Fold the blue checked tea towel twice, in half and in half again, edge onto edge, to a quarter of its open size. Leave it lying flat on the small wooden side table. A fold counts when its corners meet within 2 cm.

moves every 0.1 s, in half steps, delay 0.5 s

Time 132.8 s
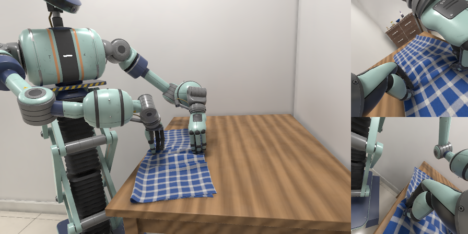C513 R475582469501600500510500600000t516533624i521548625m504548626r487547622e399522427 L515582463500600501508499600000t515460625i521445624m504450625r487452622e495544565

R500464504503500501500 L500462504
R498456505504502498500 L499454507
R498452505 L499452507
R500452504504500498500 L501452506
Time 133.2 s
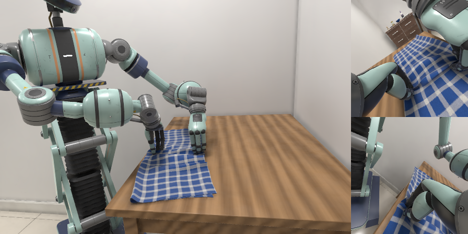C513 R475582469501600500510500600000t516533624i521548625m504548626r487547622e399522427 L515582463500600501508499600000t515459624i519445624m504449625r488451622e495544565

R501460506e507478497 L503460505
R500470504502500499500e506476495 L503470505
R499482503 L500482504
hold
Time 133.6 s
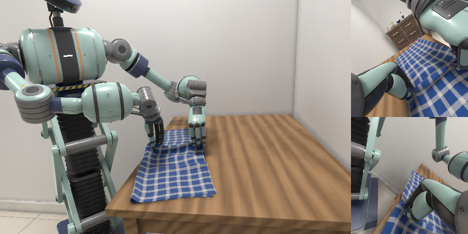C513 R476574470501600502511498599000t516534624i521548625m504548626r487547622e398520425 L516575464500600501508499600000t515458624i519445624m504449625r488451622e497541566

hold
hold
hold
R498478505502502499500 L501478506
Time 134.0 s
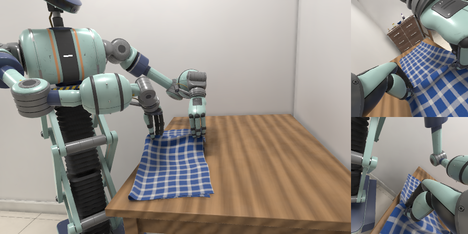C513 R476566470502600504510496599000t516534624i521548625m504548626r487547622e399515423 L516567464500600501508499600000t515458624i519445624m504449625r488451622e500538566

R499454507504502498500e506472493 L500456509
R500438509505502496500e508456488 L501438513500502500500
R502430510505502496500e509458491 L502430514502502499500
R504426514507502497500e508458494 L505426515
R503430516507502497500e509460496 L505432515
R502440514505502497500e506472499 L505442515
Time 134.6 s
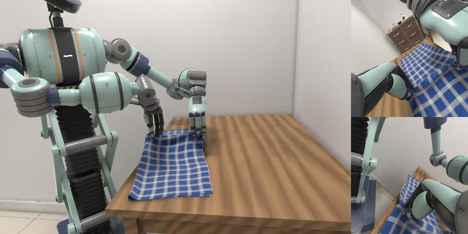C513 R476565471502600504511495599000t516534624i521548625m504548626r487547622e399514422 L516565464500600501508499600000t515458624i519445624m504449625r488451622e500537566

R501454513505500497500e508482503 L503456512
R499474507e505486502 L502474508
R499492503e504500505
Re503510505
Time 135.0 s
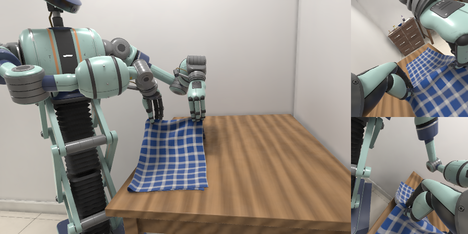C513 R477550473505600509512491599000t516534624i521548625m504548626r487547622e399504419 L517551466501600501509498600000t515458624i519445624m504449625r488451622e505531565

hold
L498500505
hold
hold
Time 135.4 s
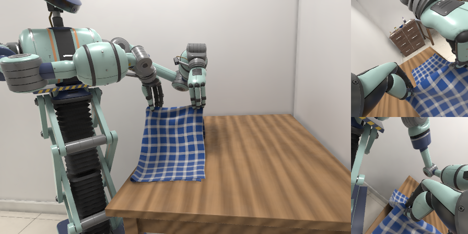C513 R478541475506599512512487598000t516534624i521548625m504548626r487547622e400497418 L518541468501600501509499600000t515458624i519445624m504449625r488451622e507527565

hold
hold
hold
hold
R497520503498500501500 L500520504
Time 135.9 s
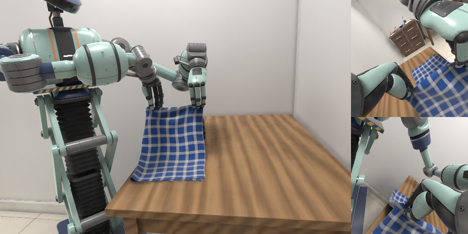C513 R478541475506599512512487598000t516534624i521548625m504548626r487547622e400497418 L518541468500600502509498600000t515458624i519445624m504449625r488451622e507527565

R497542503496500502500 L500542504
R499560503496500502500 L497562503
R499570498495500503500e508534516 L497572499
R495580494493498503500e508534518 L497580493
R493582485492498502500e506538517 L495582485
R493578475493498503500e501540517 L493578475498498501500
R490568463493498503500e504532514 L490568463
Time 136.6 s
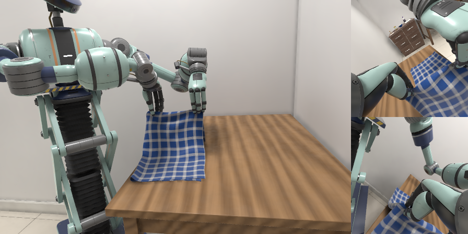C513 R478547475505599511512489599000t516534624i521548625m504548626r487547622e400500418 L518547469500600502509498600000t515458624i519445624m504449625r488451622e506529566

R490554459493498503500 L489552457497500499500
R489538457493500503500 L489538457
R489524466495500503500 L490522465
R490514474496500502500 L493514475
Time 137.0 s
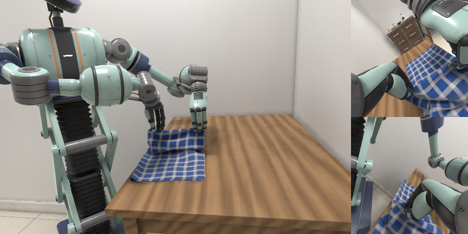C513 R478564472503600506511494599000t516534624i521548625m504548626r487547622e400506421 L517565466500600502508498600000t515458624i519445624m504449625r488451622e501535567

R494504487 L497506488
R497500497 L497500497
hold
hold
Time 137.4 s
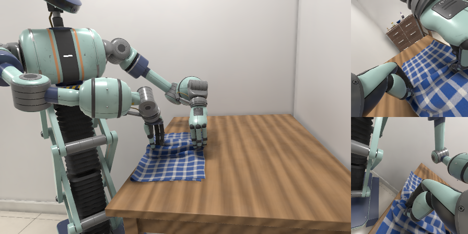C513 R476575463500600501510499599000t516534624i521548625m504548626r487547622e399511421 L516576456500600501508499600000t515458624i519445624m504449625r488451622e498543559

Rt504538482m501488493r500501500 Lt505463479i501518491
Rt502528489i498488494m501497496r499507501 Lt503476487i501510495m500504496r499494501
Rt500505498i500509501m500513500r499516501 Lt501502498i502494500m500488500r499485501
Rt498487501i499524501m499526502r499524500 Lt500521500i503483501m500482500r500475501
Rt498483500m499522500r501517499 Lt499525501i502482501m501484500r501482500
